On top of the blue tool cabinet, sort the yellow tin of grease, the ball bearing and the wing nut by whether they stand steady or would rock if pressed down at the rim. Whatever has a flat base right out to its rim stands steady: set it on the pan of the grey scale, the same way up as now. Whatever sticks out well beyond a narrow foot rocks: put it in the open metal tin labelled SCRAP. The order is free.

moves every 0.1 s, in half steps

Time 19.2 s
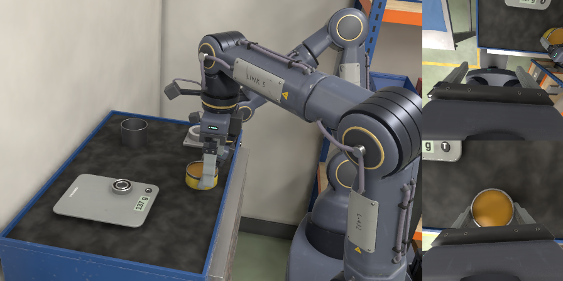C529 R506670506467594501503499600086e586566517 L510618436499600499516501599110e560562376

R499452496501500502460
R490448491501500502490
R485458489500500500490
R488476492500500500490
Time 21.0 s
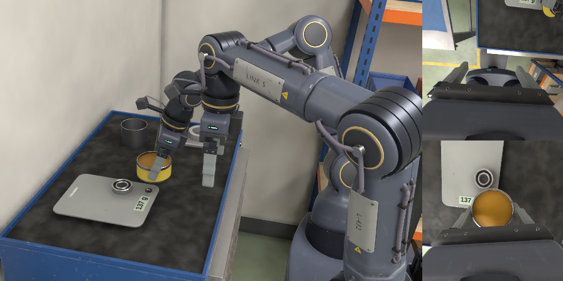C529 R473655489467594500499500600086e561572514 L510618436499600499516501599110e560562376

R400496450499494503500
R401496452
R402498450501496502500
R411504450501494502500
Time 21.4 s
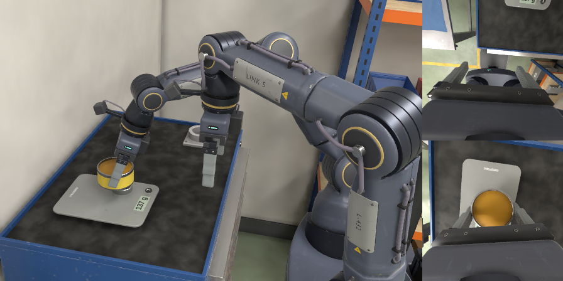C529 R451655479467594499496500600086e542583506 L510618436499600499516501599110e560562376

R429516459
R451528472
R473532485501498502500
R492528495
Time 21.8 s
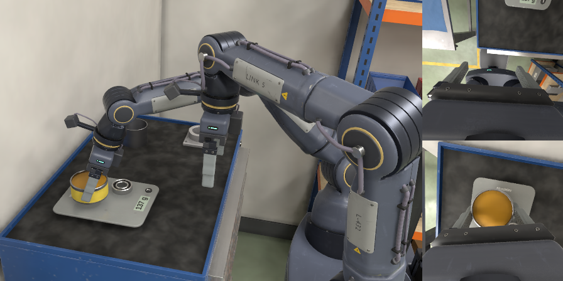C529 R439661472467594498493500600086e531592499 L510618436499600499516501599110e560562376

R500520500
R501518502500500500520
R501508502
R503500501
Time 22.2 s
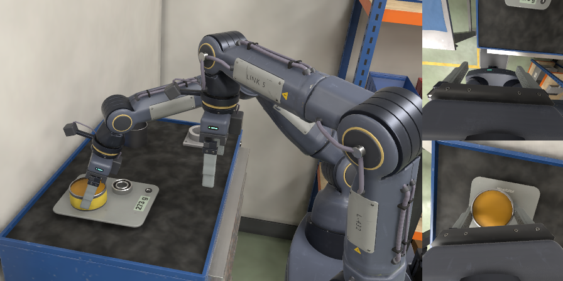C529 R438665472467594498493500600086e530594499 L510618436499600499516501599110e560562376

hold
hold
hold
hold
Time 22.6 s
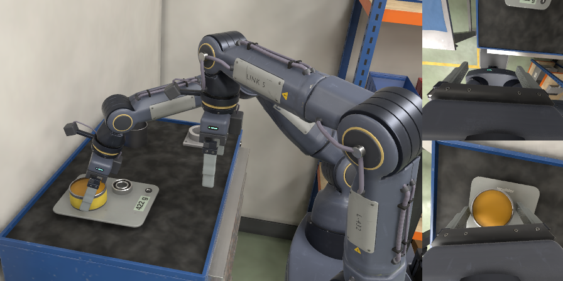C529 R438665472466594498493500600106e530593499 L510618436499600499516501599110e560562376

hold
R507476502
R513452501500500500504
R526432501
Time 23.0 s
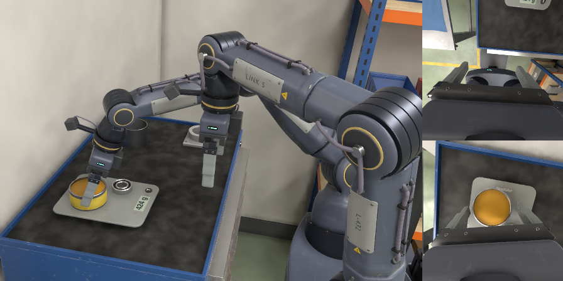C529 R439660473466594498493499600106e532591500 L510618436499600499516501599110e560562376

R541420501
R560420507e552452525
R573430511e561452530
R570442510
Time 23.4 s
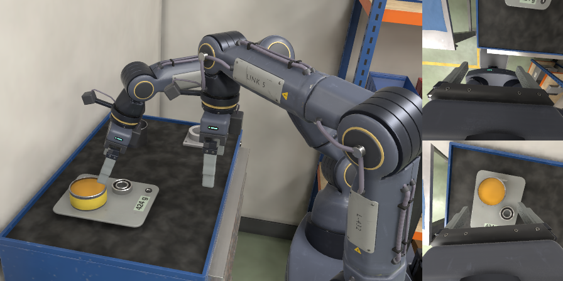C529 R451644474466594498493499600110e543581504 L510618436499600499516501599110e560562376

R564454506
R552466502
R539474500
R521486499
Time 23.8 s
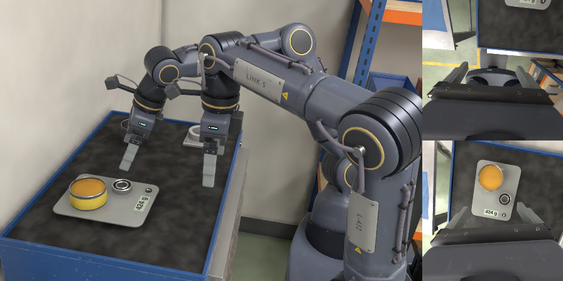C529 R462636475466594498493500600110e553574507 L510618436499600499516501599110e560562376

R508494499
hold
hold
hold
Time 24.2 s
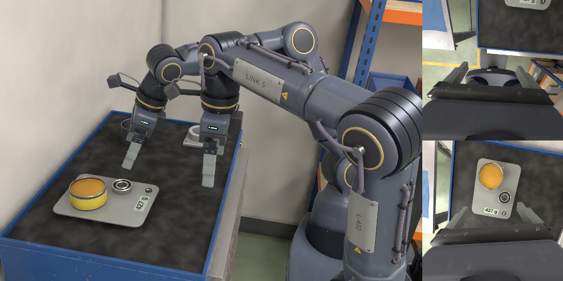C529 R463636475467594498493500600110e554574507 L510618436499600499516501599110e560562376

hold
hold
hold
hold
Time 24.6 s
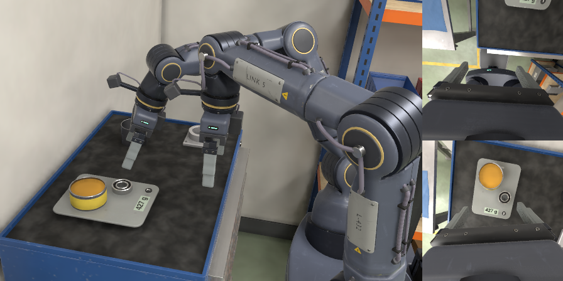C529 R463636475467594498493500600110e554574507 L510618436499600499516501599110e560562376

hold
hold
hold
hold
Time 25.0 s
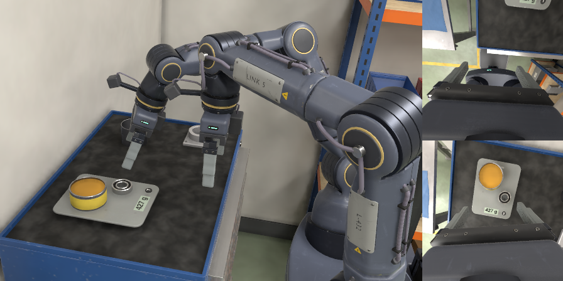C529 R463636475467594498493500600110e554574507 L510618436499600499516501599110e560562376

done
